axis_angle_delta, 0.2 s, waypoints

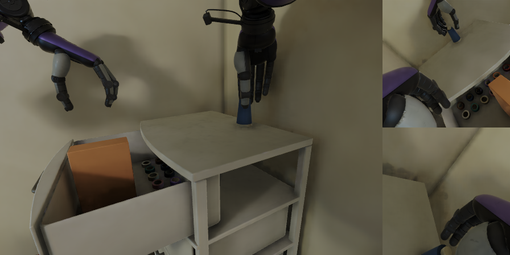R 1092 -56 1319, -1 0 -100, 98 19 -1, 71, tips 27 35 217, 37 132 219, 7 133 219, -22 133 212, -48 136 191. L 826 452 1341, 0 0 -100, -75 66 0, 102, tips 26 -18 218, 37 -146 220, 7 -146 219, -22 -147 213, -49 -150 191. Camera 394 -183 1418, 86 44 -28, 44 -90 -5

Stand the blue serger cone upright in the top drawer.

right position: 0.2 -0.7 -1.1; rotation: 0.24 -0.23 -0.94 0.6; gripper: 6.7; thumb: 0.0 0.1 0.0; index: 0.0 -0.2 0.0; middle: 0.0 -0.3 0.0; ring: 0.0 -0.3 0.0; little: 0.0 -0.2 0.0
left position: 0.0 0.0 0.0; gripper: 10.2; thumb: 0.0 0.0 0.0; index: 0.0 0.0 0.0; middle: 0.1 -0.1 0.0; ring: 0.0 0.0 0.0; little: 0.0 0.0 0.0
